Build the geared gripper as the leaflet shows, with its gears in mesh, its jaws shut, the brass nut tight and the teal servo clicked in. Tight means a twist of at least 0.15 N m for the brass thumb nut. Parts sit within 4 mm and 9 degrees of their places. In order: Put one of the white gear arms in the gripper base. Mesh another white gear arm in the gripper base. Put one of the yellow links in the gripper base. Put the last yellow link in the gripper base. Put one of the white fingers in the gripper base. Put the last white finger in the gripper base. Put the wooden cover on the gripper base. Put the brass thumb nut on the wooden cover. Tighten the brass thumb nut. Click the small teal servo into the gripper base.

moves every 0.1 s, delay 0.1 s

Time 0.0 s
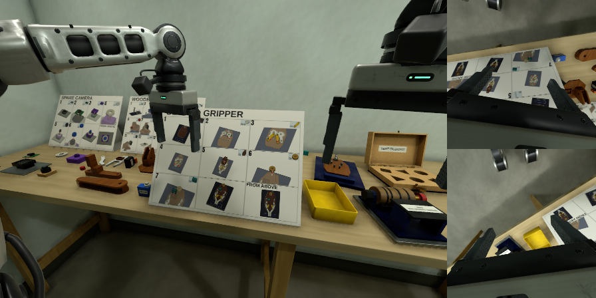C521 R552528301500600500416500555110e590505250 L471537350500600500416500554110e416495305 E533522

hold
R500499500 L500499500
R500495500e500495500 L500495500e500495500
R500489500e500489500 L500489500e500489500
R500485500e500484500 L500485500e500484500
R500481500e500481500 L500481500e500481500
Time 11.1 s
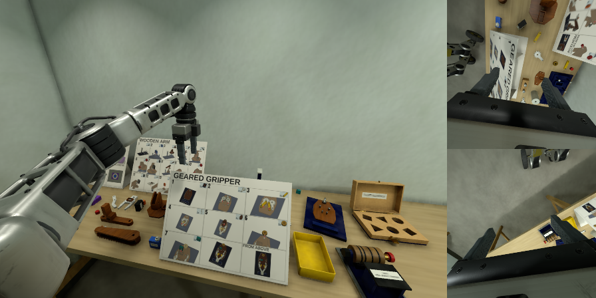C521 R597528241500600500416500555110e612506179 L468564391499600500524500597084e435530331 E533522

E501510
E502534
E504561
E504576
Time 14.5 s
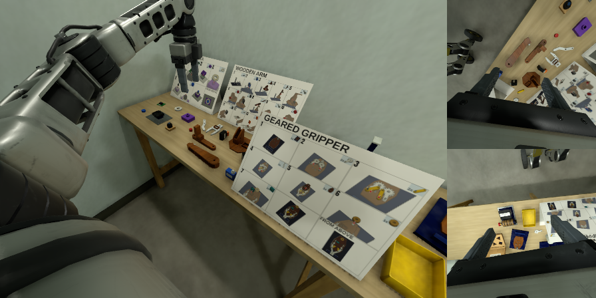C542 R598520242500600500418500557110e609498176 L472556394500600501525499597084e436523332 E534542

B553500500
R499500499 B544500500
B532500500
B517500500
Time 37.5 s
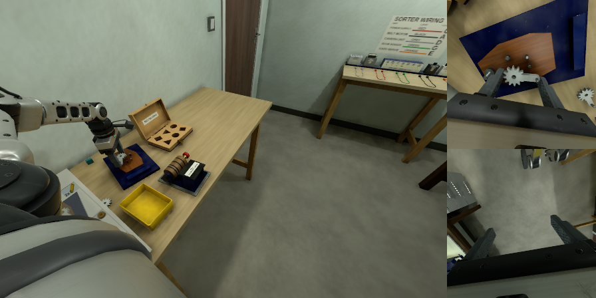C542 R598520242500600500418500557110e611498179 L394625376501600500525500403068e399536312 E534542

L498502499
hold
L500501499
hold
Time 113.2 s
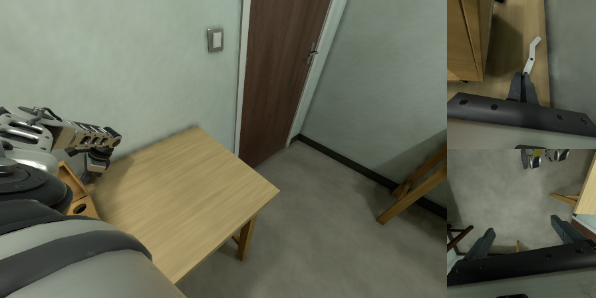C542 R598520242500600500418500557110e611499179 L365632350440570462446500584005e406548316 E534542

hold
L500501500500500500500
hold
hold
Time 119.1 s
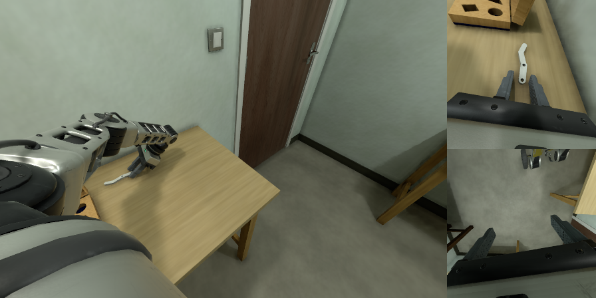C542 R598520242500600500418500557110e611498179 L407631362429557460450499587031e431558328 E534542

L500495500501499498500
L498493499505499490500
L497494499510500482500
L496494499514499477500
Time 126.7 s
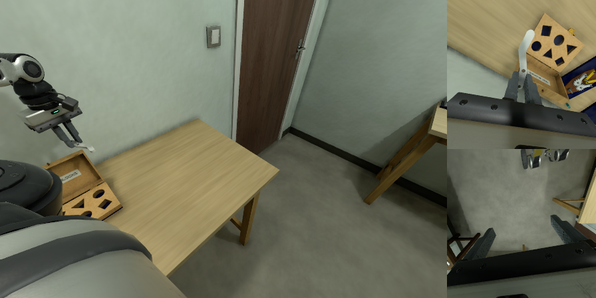C542 R598521242500600500418500557110e611499179 L386584352500600500457500410013e385515280 E534542

B439501477
L500500500 B436501476
B433502475
B430502474
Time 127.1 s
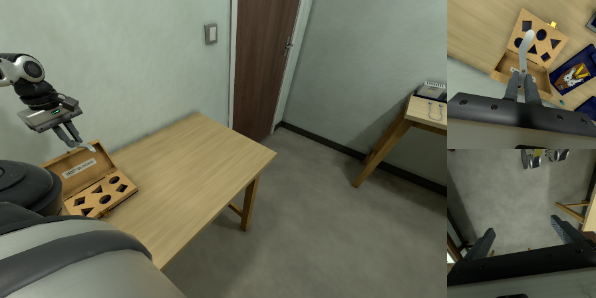C542 R598521242500600500418500557110e611499179 L386584352500600500457500410013e385515281 E534542

B429502474
B428502474
B428502474
R500500500 L500500500 B428501474
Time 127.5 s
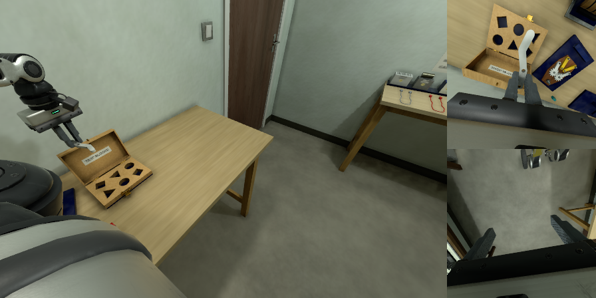C542 R598521242500600500418500557110e611499179 L386584352500600500457500410013e385515281 E534542

B429501474
B430502474
B432502475
B435502476
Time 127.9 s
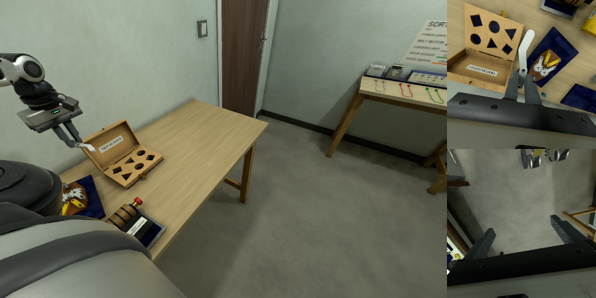C541 R598521242500600500418500557110e611499179 L386584352500600500457500410013e385515281 E534542

B438501477
B441501478
B445501480
B449501481
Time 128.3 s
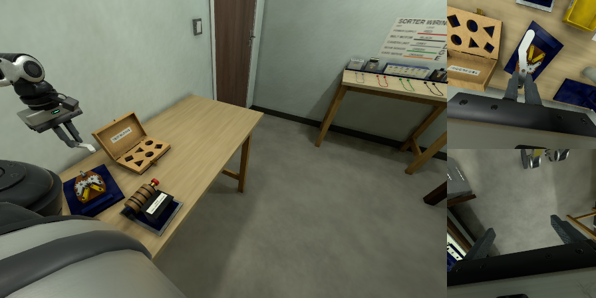C542 R598521242500600500418500557110e611499179 L386584352500600500457500410013e385515281 E534542

B454501483
L500500500 B460501485
B465500487
B471500489
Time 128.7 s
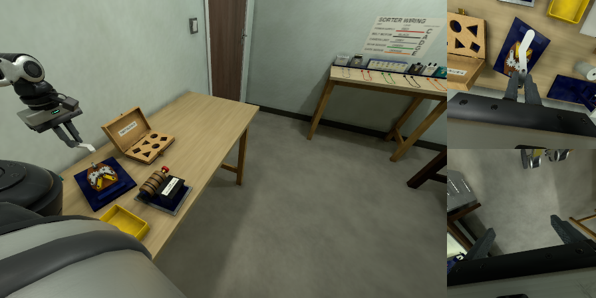C541 R598521242500600500418500557110e611499179 L386584352500600500457500410013e385515281 E534542

B477500492
B483500494
B489500496
hold
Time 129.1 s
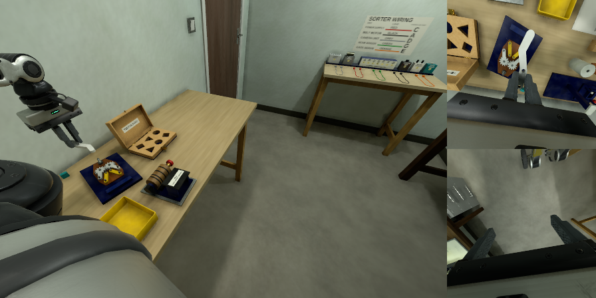C541 R598521242500600500418500557110e611499179 L386584352500600500457500410013e385515281 E534542

hold
hold
hold
hold
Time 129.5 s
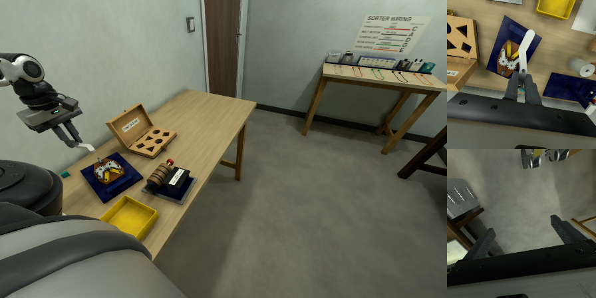C542 R598521242500600500418500557110e611499179 L386584352500600500457500410013e385515280 E534542

hold
hold
L503511501
L505523501
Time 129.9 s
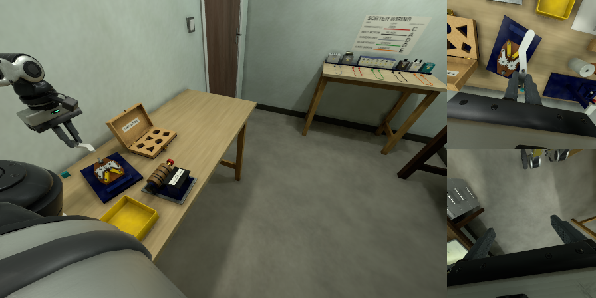C542 R598521242500600500418500557110e611499179 L386585352500600500457500410013e385515281 E534542

L504536501
L501544501
L500547500
L500546500
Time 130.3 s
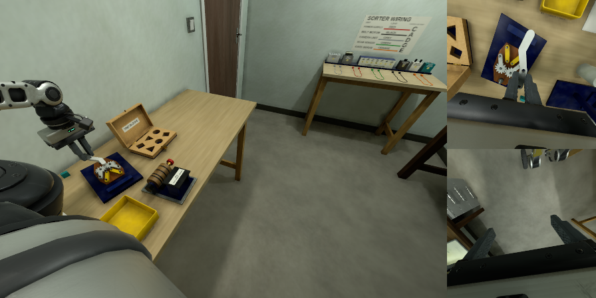C542 R598521242500600500418500557110e611499179 L388602352500600500457500410013e385518285 E534542

L500541500
L500534500
L499526499
L500518499
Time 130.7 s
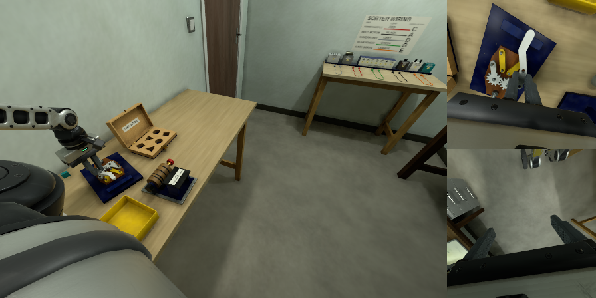C542 R598521242500600500418500557110e611499179 L388619352500600500457500410013e387523292 E534542

L500509500
hold
L500500500
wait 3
L500502501
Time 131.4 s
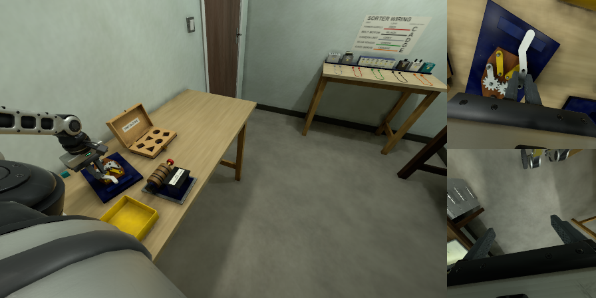C542 R598521242500600500418500557110e611499179 L387622352500600500457500410013e388524294 E534542

L500505501
L500505501
L500503500
L500502500
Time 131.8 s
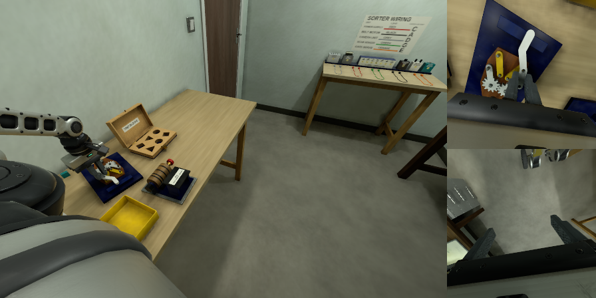C542 R598521242500600500418500557110e611499179 L387624352500600500457500410013e388525295 E534542

L501502500
hold
L500501500
hold
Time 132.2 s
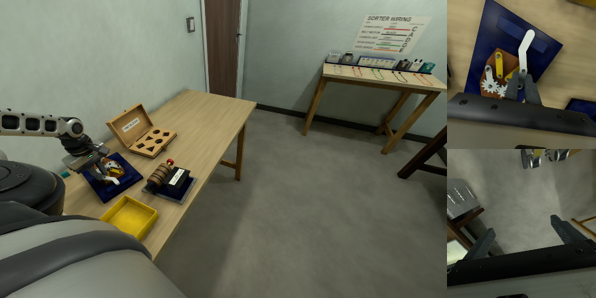C542 R598521242500600500418500557110e611499179 L388625352500600500457500410013e389525295 E534542

hold
L500501500
L500503500
L500504500
L500504501500500500514
L500503500500500500507
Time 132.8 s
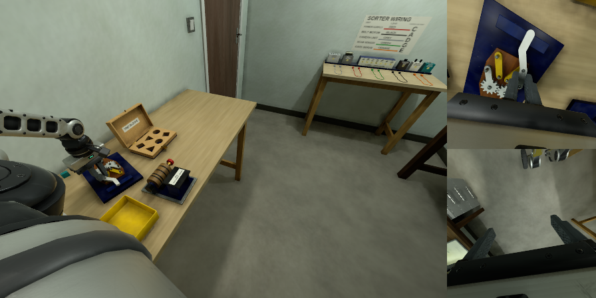C542 R598521242500600500418500557110e611499179 L388626352500600500457500410013e389525296 E534542

hold
hold
hold
hold
hold
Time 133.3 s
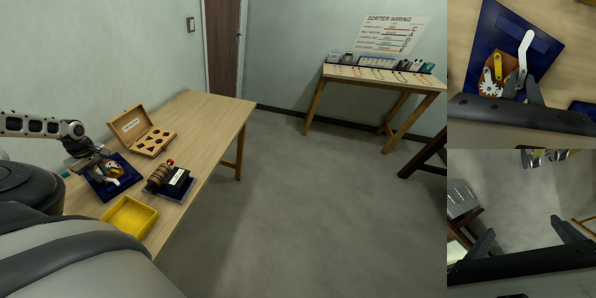C542 R598521242500600500418500557110e611499179 L388627352500600500457500410020e389526296 E534542

L500486500
L500472500
L500459500500499500500
L500451501499498500511e493489479
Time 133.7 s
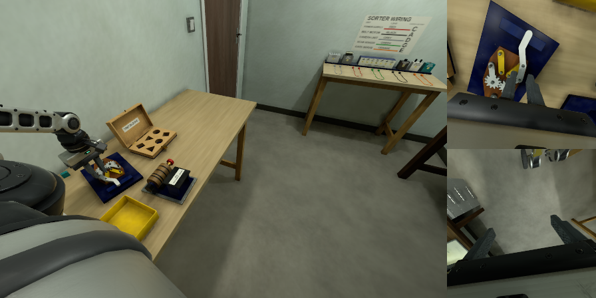C542 R598521242500600500418500557110e611499179 L388618352500600500457500410020e388523293 E534542

L500446500499497500500
L499444499500497500500
L491447492500497500500
L483454485500497500500
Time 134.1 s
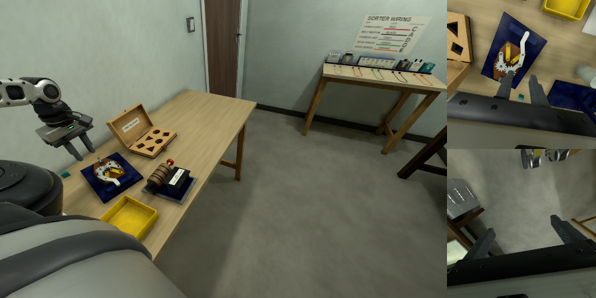C542 R598521242500600500418500557110e611499179 L387594352500600500460500408031e385518284 E534542

L473472479499497500500
L469489476
L479498484500499499500
hold
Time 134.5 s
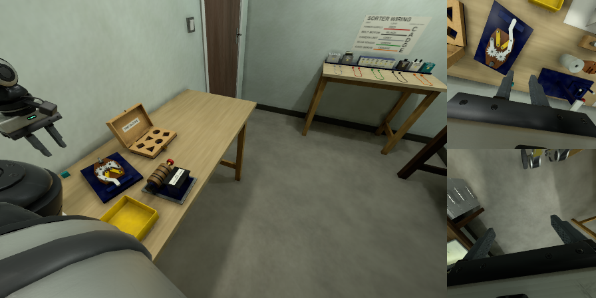C542 R598521242500600500418500557110e611499179 L375584343500600499464499407031e384513274 E534542

hold
hold
L499500500
hold
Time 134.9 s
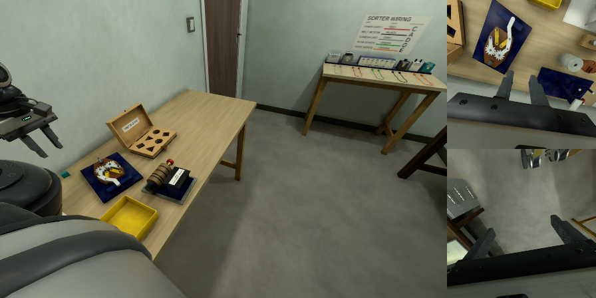C542 R598521242500600500418500557110e611499179 L375584343500600500464500407031e384513273 E534542

B498500503
B492500510
B483500521
L499500498 B474499533
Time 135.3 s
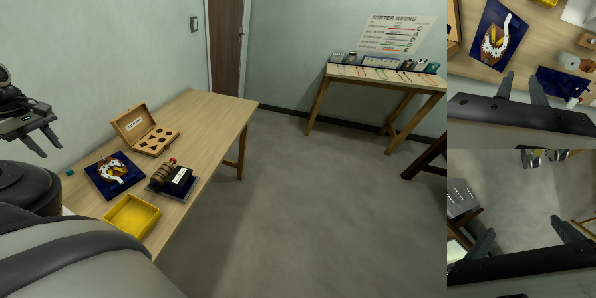C542 R598521242500600500418500557110e611499178 L375584342500600499464500407031e384513274 E534542

R498499499 L498500498 B466499543
B459498552
L499500499 B452497560
B447497567
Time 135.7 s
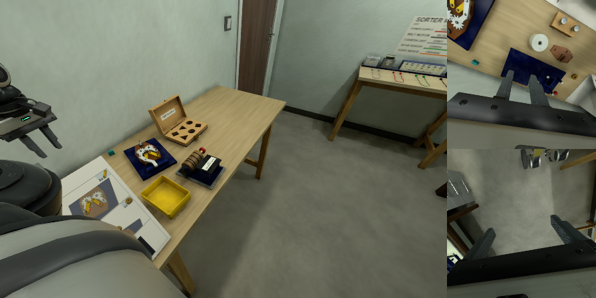C542 R598521242500600500418500557110e611499178 L375584342500600499464500407031e386513277 E534542

R500500499 L499499498 B443497572
B441496575
R500500500 B439495577
B439495577
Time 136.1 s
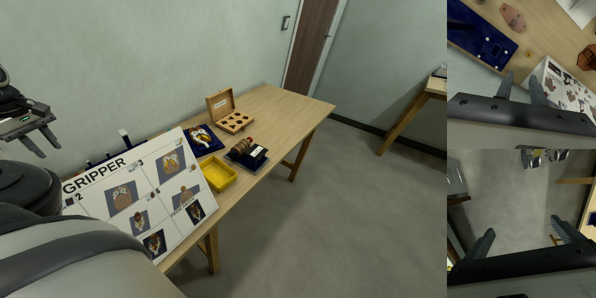C542 R598521242500600500418500557110e612499178 L375584342500600500464500407031e387513278 E534542

B440496575
B443496572
B447496568
B452497561
